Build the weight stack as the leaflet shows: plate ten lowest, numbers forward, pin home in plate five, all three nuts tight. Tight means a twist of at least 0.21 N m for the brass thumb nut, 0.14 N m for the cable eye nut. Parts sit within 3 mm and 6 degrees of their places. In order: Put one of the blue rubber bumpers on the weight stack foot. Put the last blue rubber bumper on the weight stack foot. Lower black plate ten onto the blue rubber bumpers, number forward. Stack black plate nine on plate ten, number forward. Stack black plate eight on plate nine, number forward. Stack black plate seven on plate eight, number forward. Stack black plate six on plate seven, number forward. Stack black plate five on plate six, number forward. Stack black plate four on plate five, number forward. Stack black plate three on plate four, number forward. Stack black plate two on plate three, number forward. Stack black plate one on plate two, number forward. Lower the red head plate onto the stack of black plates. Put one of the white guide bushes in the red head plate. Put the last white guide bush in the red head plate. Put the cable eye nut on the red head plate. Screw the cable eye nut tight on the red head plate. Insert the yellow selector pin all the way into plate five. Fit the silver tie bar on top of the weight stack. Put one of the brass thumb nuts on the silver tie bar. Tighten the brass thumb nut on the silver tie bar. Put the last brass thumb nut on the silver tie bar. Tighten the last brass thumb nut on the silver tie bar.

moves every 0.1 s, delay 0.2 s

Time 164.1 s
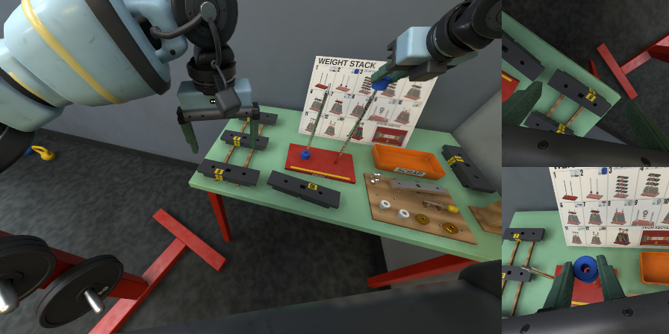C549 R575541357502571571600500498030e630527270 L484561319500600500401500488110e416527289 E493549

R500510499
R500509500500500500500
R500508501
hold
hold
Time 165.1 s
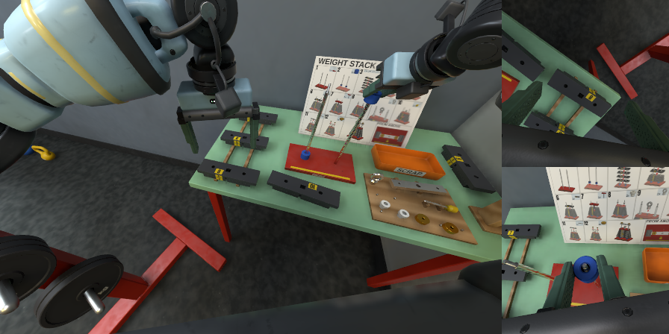C549 R575550357502571571600500497030e631530270 L484561319500600500401500488110e416527289 E493549

R500548500
R499550500
R499551500
R499550501
R499550500
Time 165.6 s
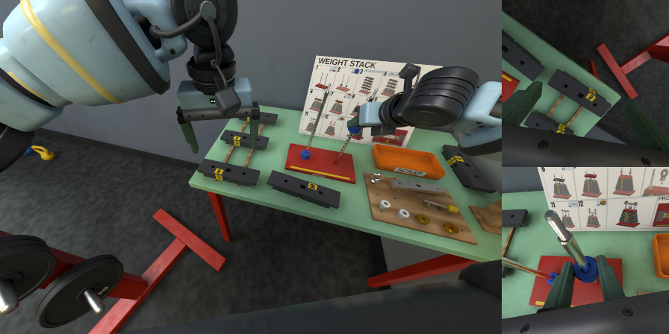C549 R575575357502571571600500497030e633537268 L484560319500600500401500488110e416526289 E493549

R499549499
R500543500e497510504
R500536500
R500526500
R500519499
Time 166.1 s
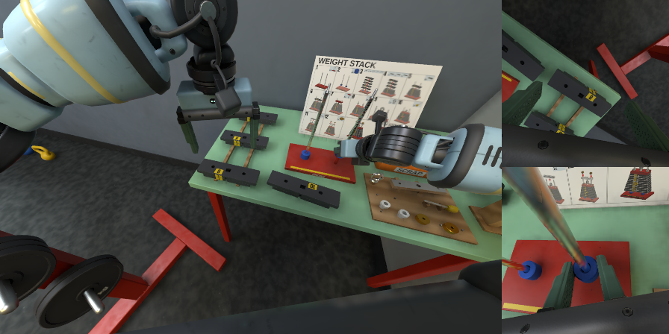C549 R575600357502571571600500497030e632545269 L484561319500600500401500488110e416526289 E493549

R500513500
R500510500
R500505500
R500502500500500500515
R500501500500500500513
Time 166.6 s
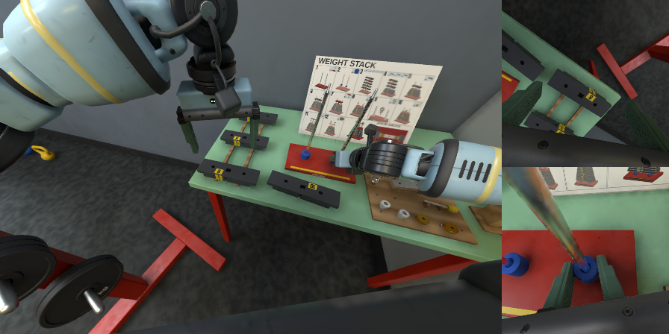C549 R575609357502571571600500497030e631548270 L484561319500600500401500488110e416526289 E493549

hold
hold
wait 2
R500492492
R499482484
R493470476499500500500
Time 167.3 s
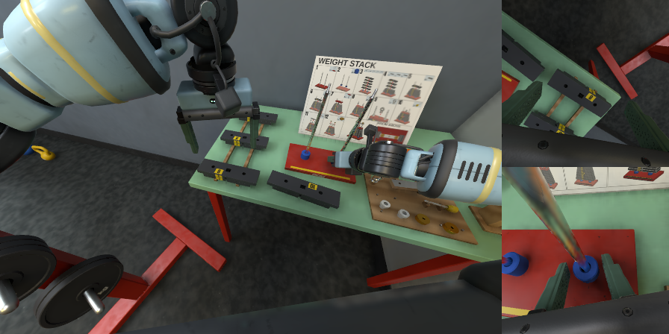C549 R575609357502571571600500497043e631548270 L484561319500600500401500489110e416526289 E493549

R487462472497500500500
R480459475495500500500
R474458481494500500500
R470459486493500500500e485480522
R467459488492500500500
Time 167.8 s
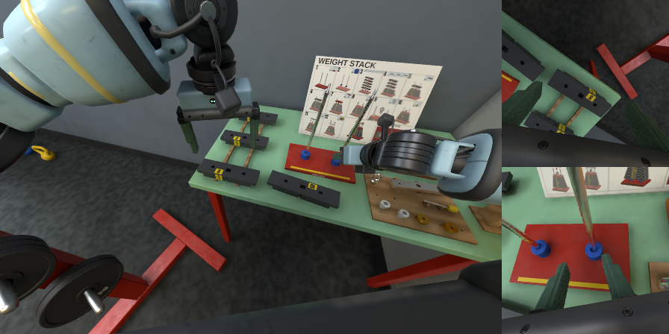C548 R570593345502573568600500497043e634543266 L484561319500600500401500489110e416527289 E493549

R466458488492500500500
R467458488492500500500
R467458489492500500500
R467458489492500500500e471471523
R467458489492500500500
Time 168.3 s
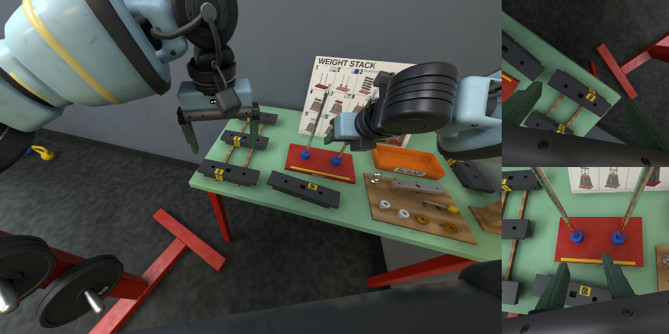C549 R553570338501582558600500497043e624532279 L484561319500600500401500488110e416527289 E493549

R467459489493500500500
R468460489494500500500
R470463490495500500500
R476471492496500500500
R483479494
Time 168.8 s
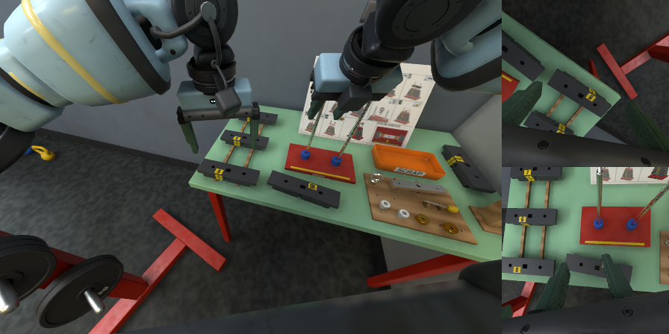C549 R535547332501589546600500497043e607518290 L484561319500600500401500488110e416527289 E493549

R492489498499500500500
R498497500
hold
hold
L500499500
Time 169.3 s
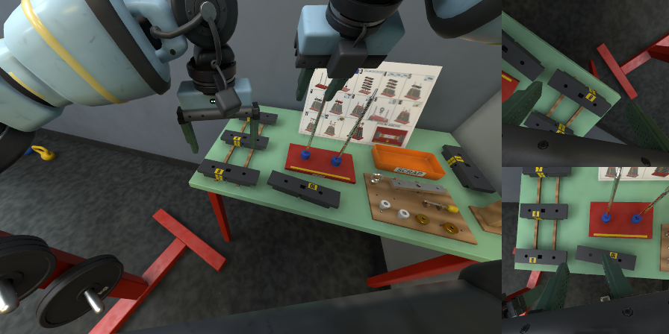C549 R527538329502591542600499497043e599511293 L484561319500600500401500488110e416527289 E493549

R499496501e497508506 L500494500e501500500
R499487500e493512511 L500485500e503495500
R500479500e490510512 L500478500501500500500e504489499
R500477500501500500500e489503509 L500476500e504486498
R500480500e491500506 L500479500e504485498
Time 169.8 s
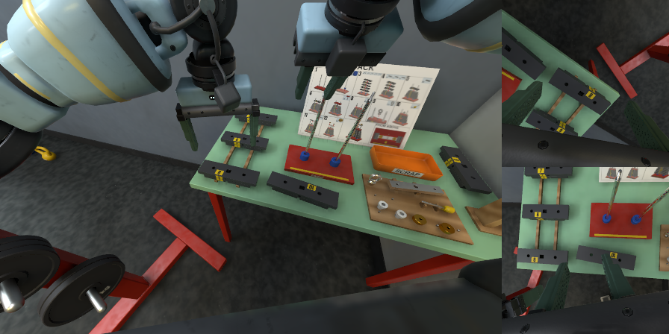C549 R527537330501591543600500498043e597517296 L484559319500600500401500488110e416529290 E493549

R500486501500500500500e494497503 L500486500e502488498
R500495502499500500500 L500496500499500500500
hold
hold
hold
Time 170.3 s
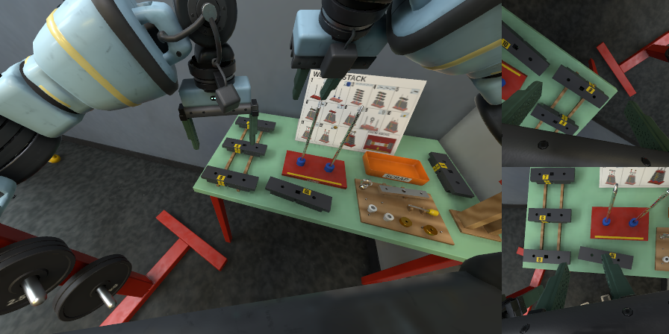C548 R527539333501591542600500498043e593527302 L483561322500600500401500488110e417532292 E493549

hold
hold
B500499494
B500498483
B499496469
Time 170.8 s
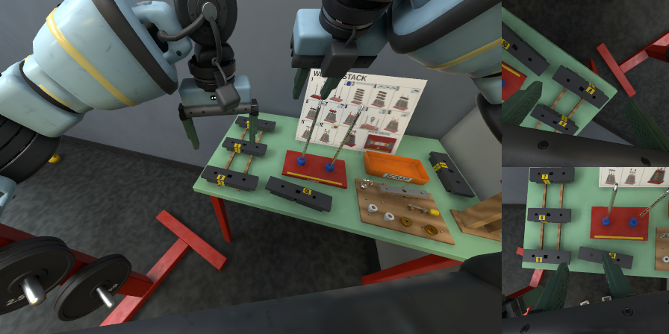C549 R527539333501591542600500498043e593527302 L483561322500600500401500489110e417532292 E493549

R501500500 B499494456
B499493446
B499492437
B499491431
B498490427
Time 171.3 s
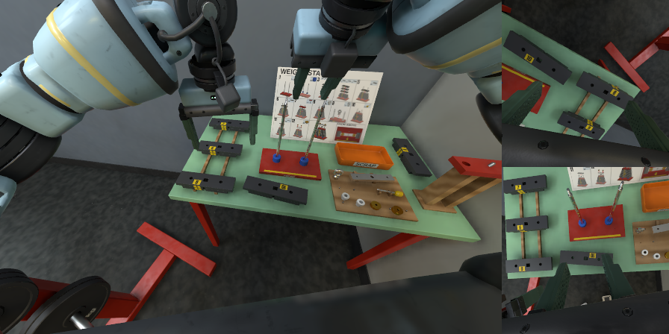C549 R527539333501591542600500498043e590527304 L483561322500600500401500489110e415532290 E493549

B498490425
B498490426
B498491429
B499492435
B499493443
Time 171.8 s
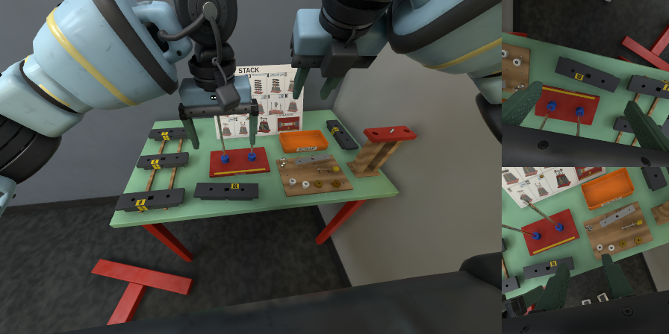C549 R527539333501591542600500498043e589527304 L483561322500600500401500489110e414532290 E493549

B499494454
B499495466
B500497478
hold
hold
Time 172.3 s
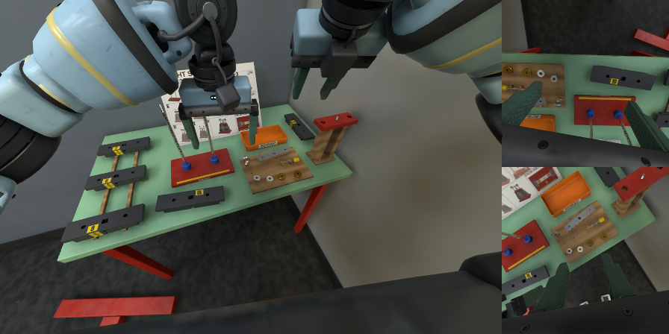C549 R526539333501591542600500498043e592527303 L483561322500600500401500488110e416532291 E493549

hold
hold
hold
hold
hold
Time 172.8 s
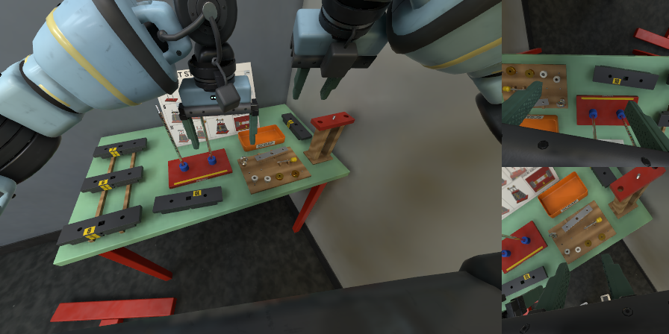C549 R527539333501591542600500498043e593527302 L483561322500600500401500489110e417532292 E493549

hold
L498503502499493500464e498495499
L495507504497485499500e495491498
L492510506495478498500e491486496
L491512507494472498500e488484494
L491512507494469497500e488493496
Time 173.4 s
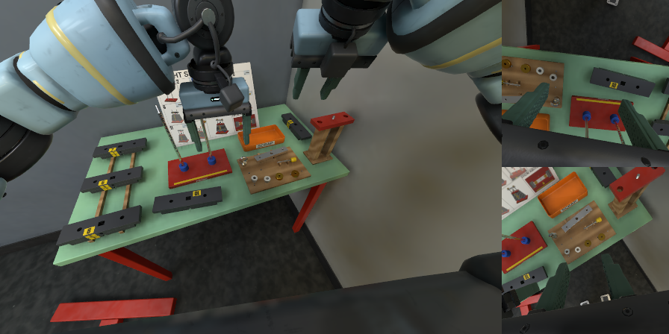C549 R527539333501591542600500498043e593527302 L482563323501600497404500474086e416530291 E493549

L493511507495468496500e488503497
L494511507495468496500e489509498
L494510507495468495500e487508497
L495510506496468494500
L495509506497468494500
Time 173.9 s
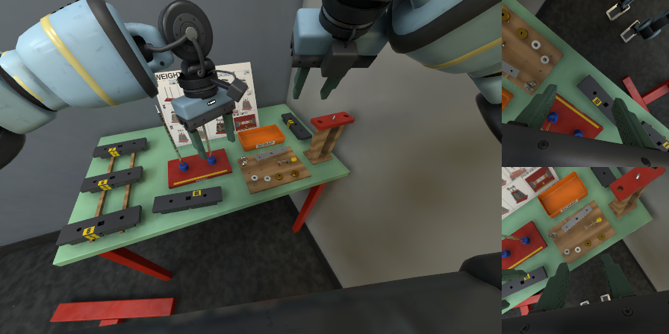C549 R527539333501591542600500498043e593527302 L478569327511599490435500424074e410528289 E493549

L495508507498469494500
L495508508498469493500e481514493
L495508508499468493500
L494509508500468493500
L494509508501468493500
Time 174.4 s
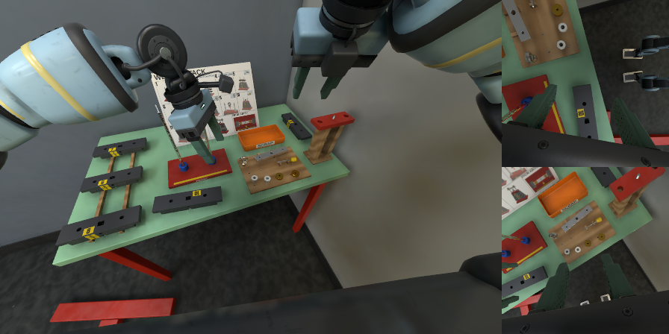C549 R527538333501591542600500498043e593526302 L475574331528596497489500401074e401533286 E493549

L494509507501468493500
L495509507502468494500
L494509507503468494500
L494508507504468494500
L492509507505468495500
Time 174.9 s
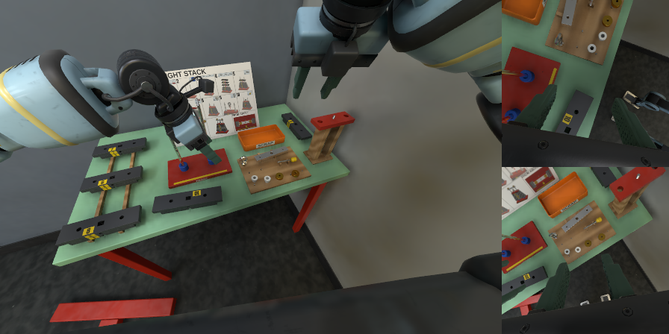C549 R527538333501591542600500498043e593526302 L472579335535592519548500412074e391537281 E493549

L491509507505468496500
L492509506505468496500e499500499
L491510506506468496500e502501501
L490509506507468497500
L490509504507468498500
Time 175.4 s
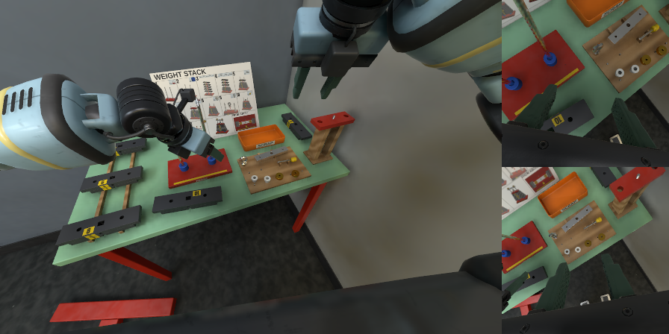C549 R527538333501591542600500498043e593527302 L468584339523586546589500455074e387539278 E493549

L490509503506467499500
L490509502506467500500
L490510500507468501500e523500514
L489511499507468502500e524498514
L489510498507468503500
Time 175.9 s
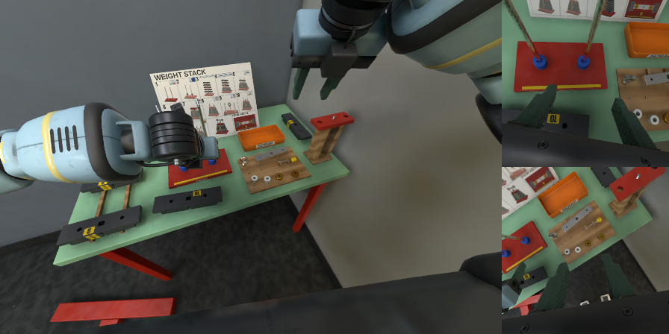C549 R527539333501591542600500498043e593527302 L462589341491579561599500514074e393543282 E493549

L490510495506468503500e530503514
L491510492505467504500e534491514
L491510490505467505500e537484513
L492510488504468505500e539484511
L492510488504468505500e537486508
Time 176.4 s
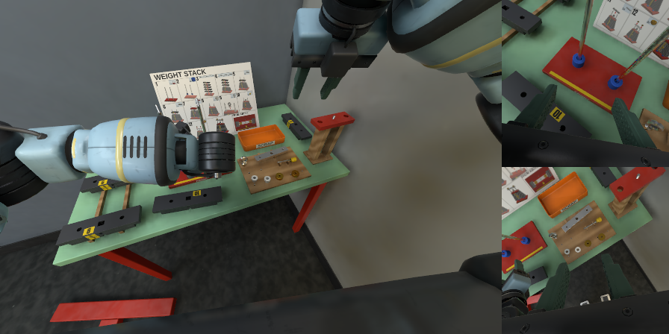C549 R527539333501591542600500498043e593527302 L457594339455571554577500564074e408542290 E493549

L492510487503468506500e539491507
L493512486502468507500e539494505
L494513486501468506500e537496503
L496512486501469506500e534500501
L497514486500471506500e532506500
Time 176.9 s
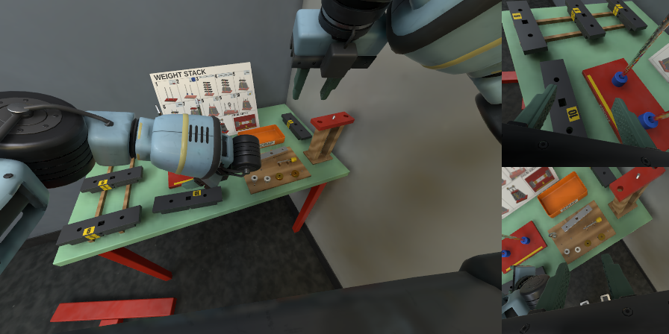C549 R527539333501591542600500498043e593527302 L452601331422560517521501598074e429536294 E493549

L498515490500479505500e524509499
L499514494500487503500e514511499
L500509497500494501500
hold
hold
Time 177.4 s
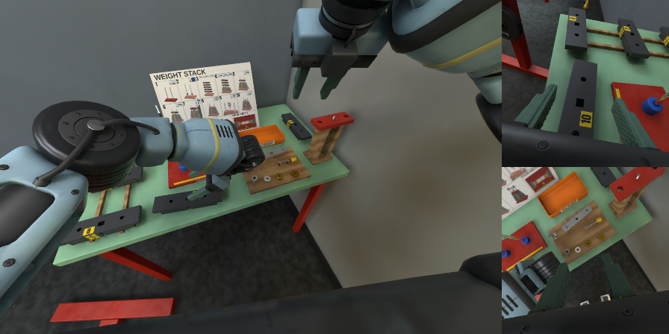C549 R527539333501591542600500498043e593527302 L451608326416553484481500598074e444539294 E493549

L496512500
L492524499
L491528499
L492525499
L494521499
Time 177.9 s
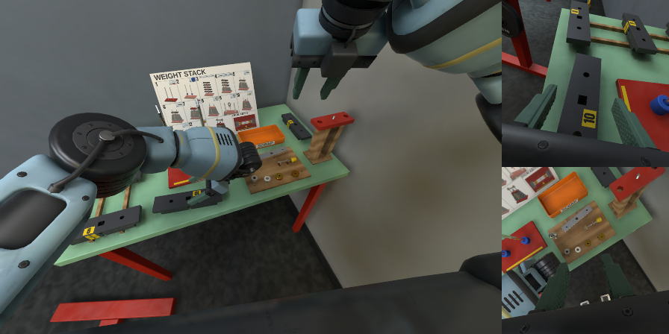C549 R527539333501591542600500498043e593527302 L449615325417553484481500598074e444543294 E493549

L495517499
L498510499500500499500
hold
hold
L500500500500500500460
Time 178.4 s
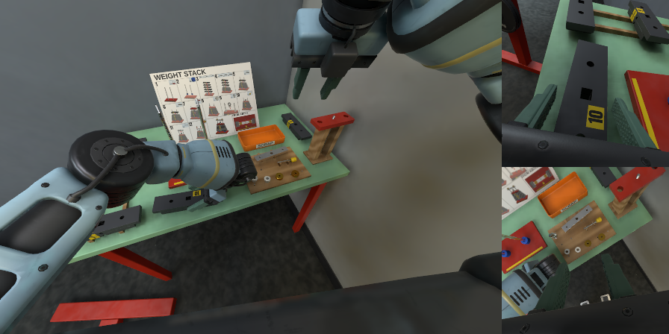C549 R527539333501591542600500498043e593527302 L446624325417553484481500598074e443550294 E493549

L500500500500500500460
L500500500500500500460
L500500500500500500460
L500500500500500500490
L500500500500500500490
L500498500500500500490
L500490500500501500500
L500480501500504498500
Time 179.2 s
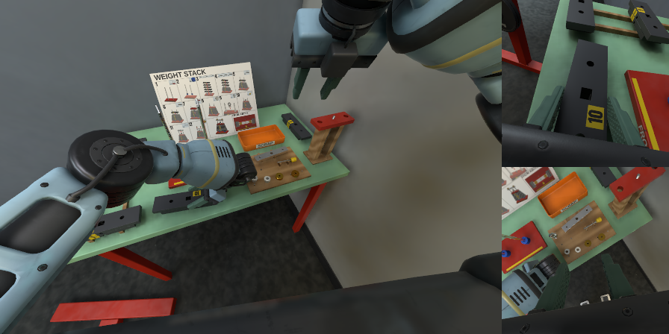C549 R527539333501591542600500498043e593527302 L446624325417553484481500598056e443550294 E493549

L500472503501508497500
L501469504501512496500
L502469504500514494500
L502471504500514494500
L502475503499513495500
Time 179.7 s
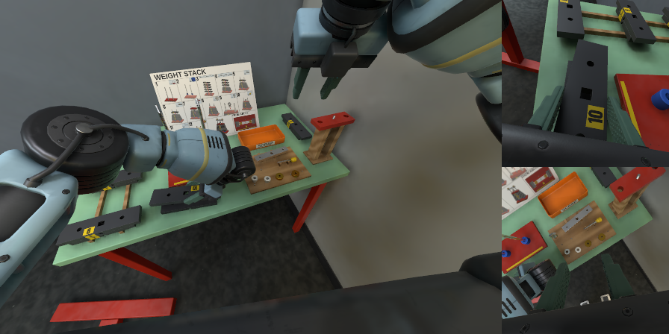C549 R527539333501591542600500498043e593527302 L446615326419559494493500600056e437539295 E493549

L501478503499513495500
L501482502500510496500
L501487501499507498500
L501492500499503499500
hold
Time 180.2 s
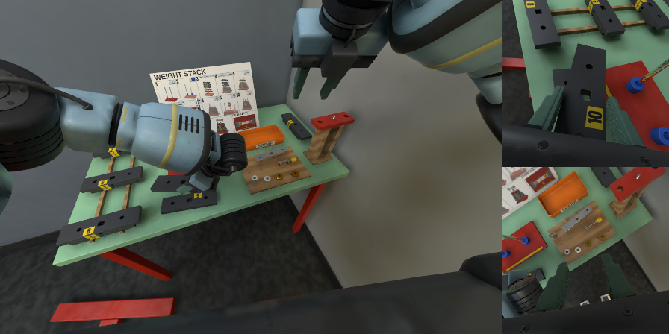C549 R527539333501591542600500498043e593527302 L447603328428568513518500598056e427525292 E493549

hold
hold
L501492500500504500500
L502486501500508498500
L502480502499512497500e487479492
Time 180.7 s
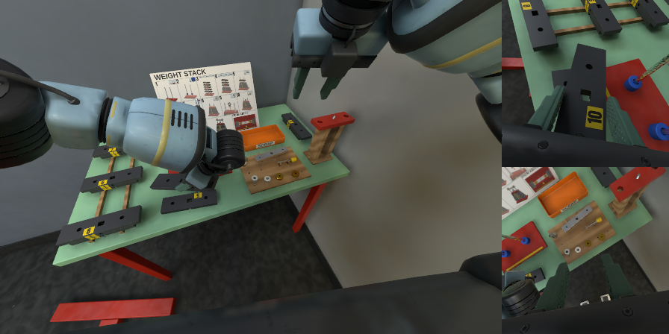C549 R527539333501591542600500498043e593527302 L447602328430570515521500598056e426523292 E493549

L501478502498515496500e483478490
L502476503498516495500e480480489
L503476502497517495500e478482488
L503476502497517496500e479482487
L502477501497517496500e479484486
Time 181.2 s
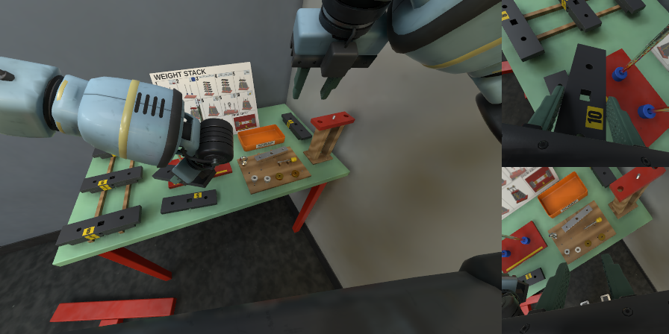C549 R527539333501591542600500498043e593527302 L447593329441576528544500590056e417515288 E493549

L502477501497517497500e479486486
L502477501497517497500e480488486
L502477502498518498500e480488485
L502477501498518498500e481490485
L503476501498518499500e481491485
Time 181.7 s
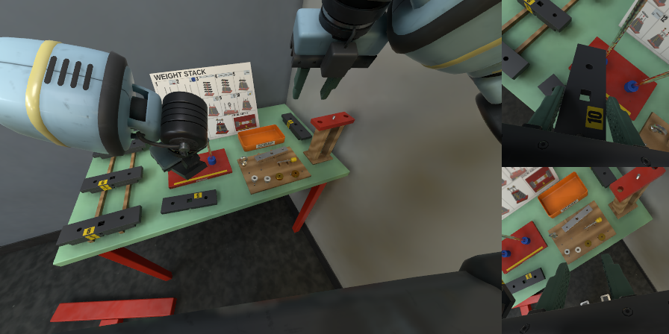C549 R527539333501591542600500498043e593527302 L448582331460583540571500570056e405508280 E493549

L503476501498518499500e484493486
L503476502499518500500e484494486
L502476502500518500500e484495486
L502476501500518500500e485495486
L503476500501518500500e483502488
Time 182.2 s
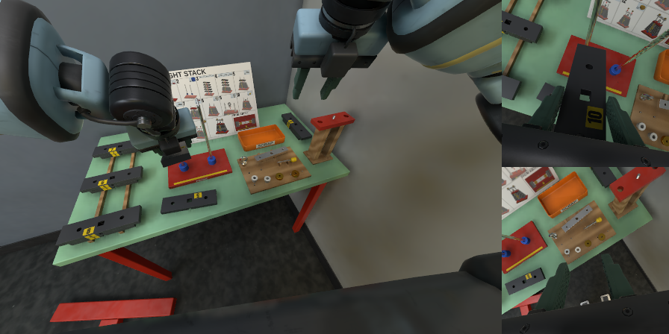C549 R527539333501591542600500498043e593527302 L449571332478586547591500541056e395504273 E493549

L502476501502518501500e482509491
L501476502502518501500e483507490
L501476503503518500500e485502488
L501476503504518500500e486501487
L501476504504518500500e487501488
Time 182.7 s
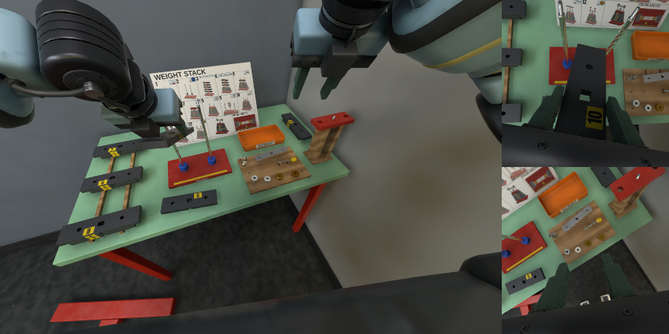C549 R527539333501591542600500498043e593527302 L450561333494585552599501511056e386506267 E493549

L500477505504518500500e488503489
L500477507506518499500e489504490
L500478508506518499500e489506491
L499478509506517498500e490507493
L498481511507517497500e490510494
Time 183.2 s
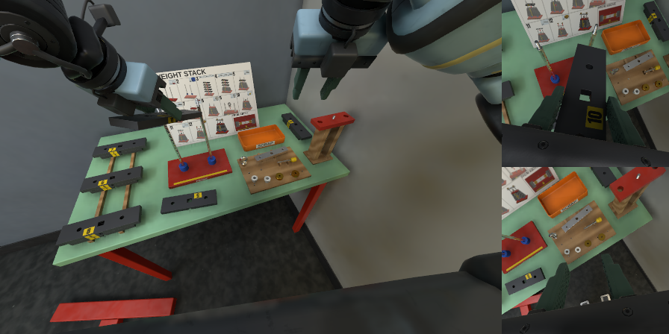C549 R527539333501591542600500498043e593527302 L451549336516582555596500472056e379508261 E493549

L497484514507517497500e491513497
L496489516507517497500e493515500
L496493518507517496500e493516500
L496498519507516495500e496520505
L496501518507516494500e497521506
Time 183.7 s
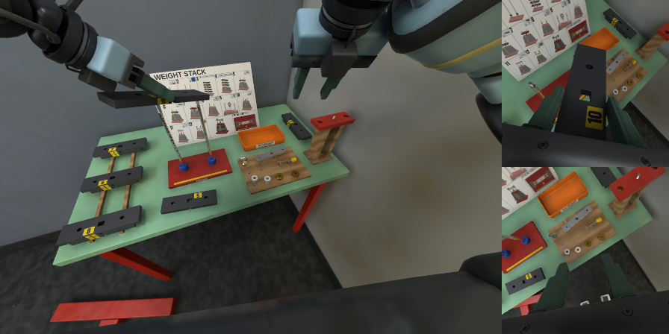C549 R527539333501591542600500498043e593527302 L450542343539574554581500442056e374515260 E493549

L495503517507516494500e499523508
L495505518506516493500e502522510
L496507518506516493500
L496507519506516493500
L495510518505516492500
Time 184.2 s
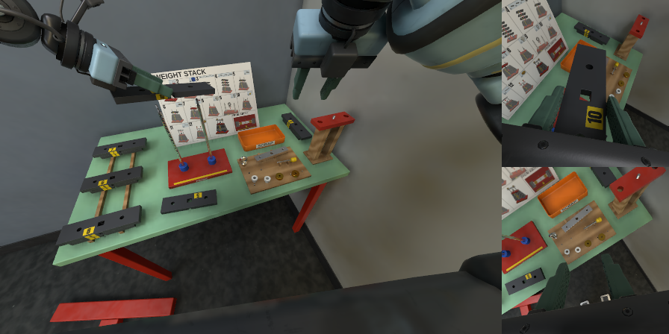C549 R527539333501591542600500498043e593527302 L447544354563564545559499419056e374527264 E493549

L495510517504513493500
L495511514503510494500
L498510508503506496500
L500511502502502498500
L499510499501501499500
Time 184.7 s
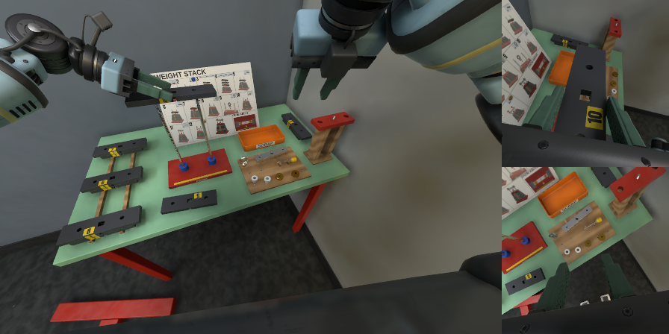C549 R527539333501591542600500498043e593527301 L445551363580552529534500406056e382538274 E493549

L497509499
L498504500500500498500
hold
L500497498501500498500
hold
